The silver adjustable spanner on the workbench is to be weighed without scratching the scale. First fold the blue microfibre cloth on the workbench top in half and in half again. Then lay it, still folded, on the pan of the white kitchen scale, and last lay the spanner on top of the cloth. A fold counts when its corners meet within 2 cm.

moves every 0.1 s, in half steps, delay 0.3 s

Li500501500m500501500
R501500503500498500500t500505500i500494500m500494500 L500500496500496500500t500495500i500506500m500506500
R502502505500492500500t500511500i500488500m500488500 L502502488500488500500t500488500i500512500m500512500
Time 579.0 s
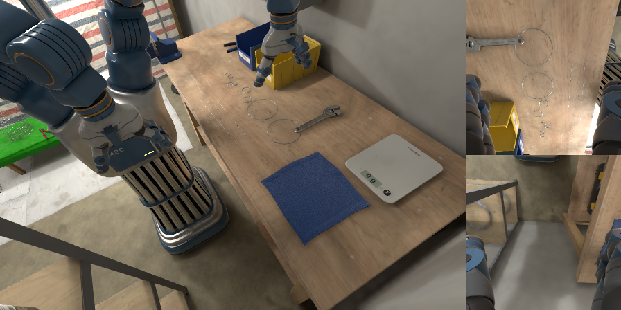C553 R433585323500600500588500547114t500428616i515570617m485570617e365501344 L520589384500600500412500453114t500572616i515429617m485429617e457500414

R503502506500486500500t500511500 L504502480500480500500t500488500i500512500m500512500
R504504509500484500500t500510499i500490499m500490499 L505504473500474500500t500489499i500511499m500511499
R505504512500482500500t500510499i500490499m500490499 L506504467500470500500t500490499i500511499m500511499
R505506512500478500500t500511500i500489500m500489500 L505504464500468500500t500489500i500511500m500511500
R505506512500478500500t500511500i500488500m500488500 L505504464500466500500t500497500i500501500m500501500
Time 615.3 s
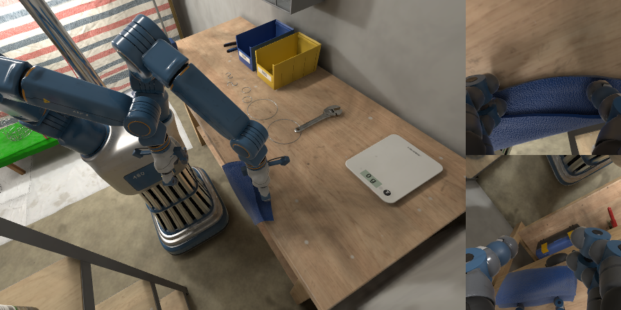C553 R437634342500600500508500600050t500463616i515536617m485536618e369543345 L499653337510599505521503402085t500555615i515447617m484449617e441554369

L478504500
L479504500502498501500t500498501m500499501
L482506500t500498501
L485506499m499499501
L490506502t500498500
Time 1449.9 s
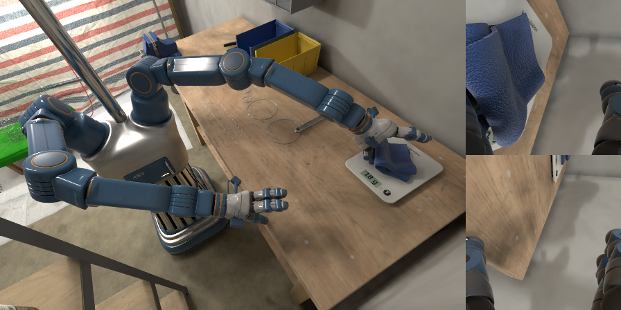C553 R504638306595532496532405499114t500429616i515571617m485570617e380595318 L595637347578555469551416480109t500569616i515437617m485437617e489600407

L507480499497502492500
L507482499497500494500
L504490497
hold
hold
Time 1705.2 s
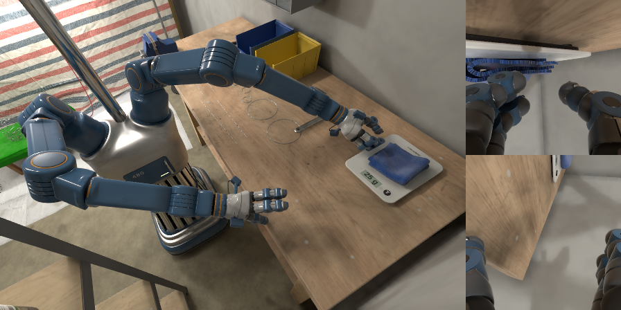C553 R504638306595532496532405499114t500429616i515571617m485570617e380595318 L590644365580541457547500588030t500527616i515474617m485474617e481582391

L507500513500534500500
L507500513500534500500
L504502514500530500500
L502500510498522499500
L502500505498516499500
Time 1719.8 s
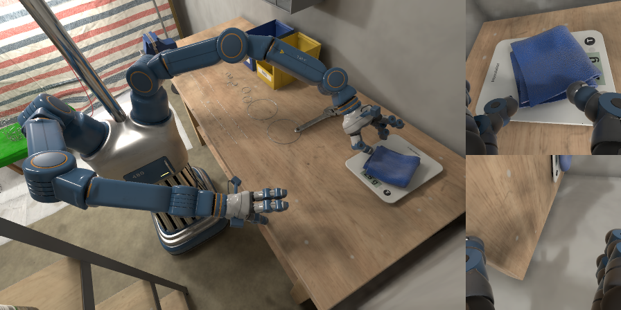C553 R504638306595532496532405499114t500429616i515571617m485570617e380595318 L586640356553557437418516445071t500535616i515421612m485461617e489587419

L505506494500490504500
L509506491499482506500
L513508489498476508500e493496453
L514510487498474508500e490500445
L512508486499476506500e490504450
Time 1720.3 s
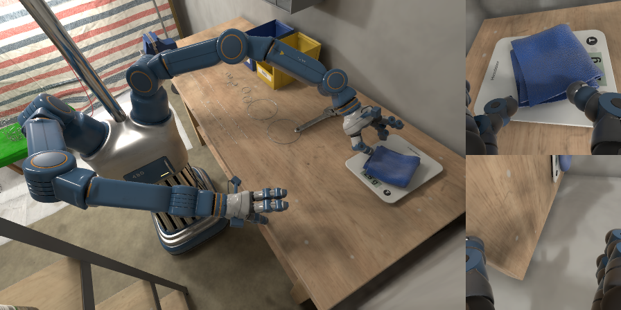C553 R504638306595532496532405499114t500429616i515571617m485570617e380595318 L587641356555558440420514441071t500535616i515421612m485461617e489587416

L509510491499482506500e493510462
L505512494498490504500e494512477
L501514498
L500514500500498500500
hold
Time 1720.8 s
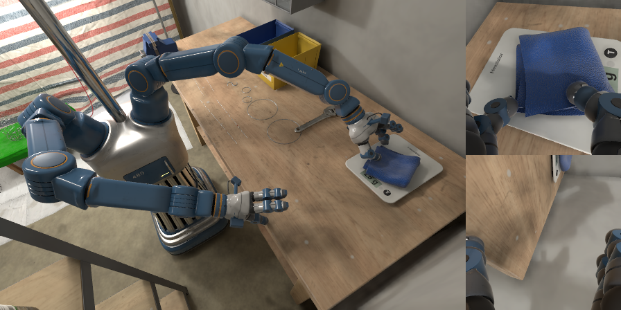C553 R504638306595532496532405499114t500429616i515571617m485570617e380595318 L591644352562561450433508426071t500535616i515421612m485461617e487589405

hold
hold
hold
L500506500503500499500
L500510500
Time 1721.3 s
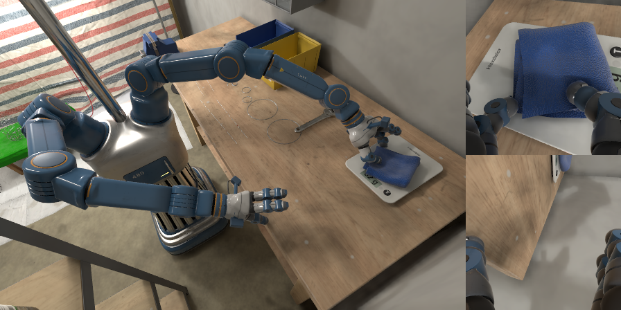C553 R504638306595532496532405499114t500429616i515571617m485570617e380595318 L591646352562561451434507425071t500535616i515421612m485461617e487590404

hold
hold
hold
hold
hold
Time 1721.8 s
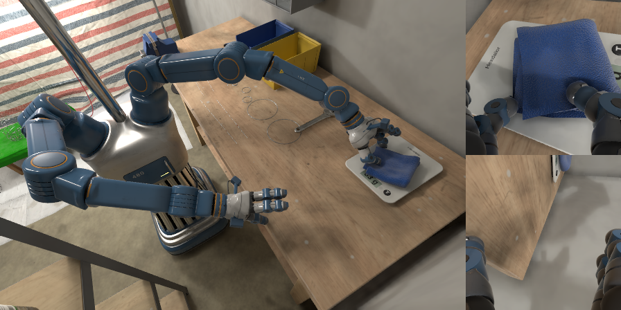C553 R504638306595532496532405499114t500429616i515571617m485570617e380595318 L591647352562561451434508425071t500535616i515421612m485461617e487591404

hold
hold
hold
L499502502
L499502502501498503500
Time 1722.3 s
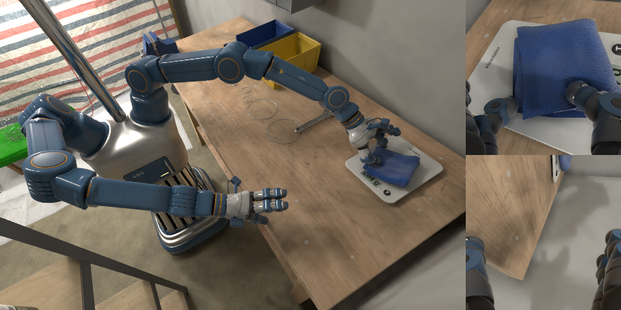C553 R504638306595532496532405499114t500429616i515571617m485570617e380595318 L591647352562561451434508425071t500535616i515421612m485461617e487591404

hold
L500502500501496503500
hold
L499502502502498501500
L499502502502498501500
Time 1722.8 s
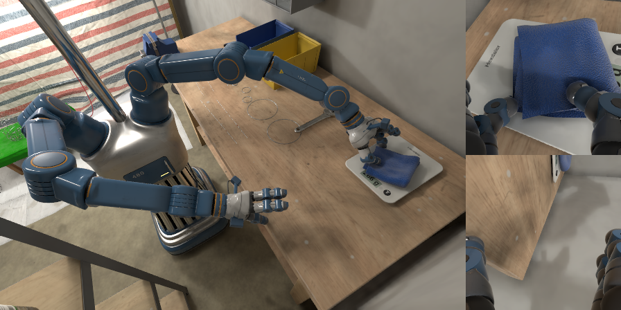C553 R504638306595532496532405499114t500429616i515571617m485570617e380595318 L591647352562562452435507425071t500535616i515421612m485461617e487591403

L500502500501498503500e493502483
L500502500501496503500e495502484
L500502500
L499502502502498501500
hold
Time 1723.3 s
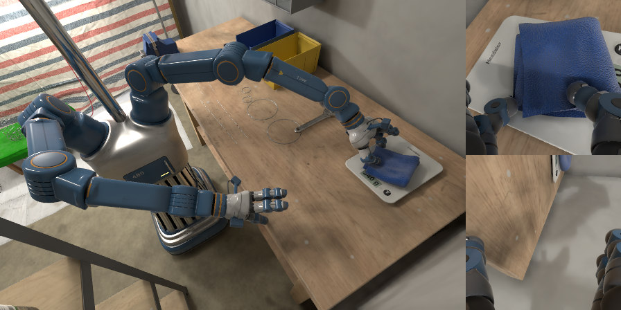C553 R504638306595532496532405499114t500429616i515571617m485570617e380595318 L591647352562563454436506423071t500535616i515421612m485461617e486591400

hold
Lm500504500
hold
hold
hold
